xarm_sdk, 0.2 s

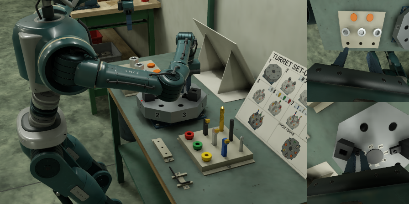R 505 -54 115, 0 1 -100, -98 19 1, 14. L 405 360 281, 0 0 -100, -22 -98 0, 54. Base. Camera -50 -1308 798, 28 84 -47, 94 -34 -4
right.set_servo_cartesian([505.4, -53.9, 115.3, 179.7, 0.3, -101.1])
right.set_gripper_position(106)
left.set_servo_cartesian([405.0, 360.4, 281.4, 180.0, -0.1, -12.6])
left.set_gripper_position(415)
base.move(0.0, 0.0, 0.0)

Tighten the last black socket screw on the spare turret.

right.set_servo_cartesian([503.0, -60.6, 158.3, 180.1, 0.6, -100.6])
right.set_gripper_position(109)
left.set_servo_cartesian([404.7, 360.1, 281.8, 180.0, -0.2, -12.6])
base.move(-0.2, 0.0, 0.0)
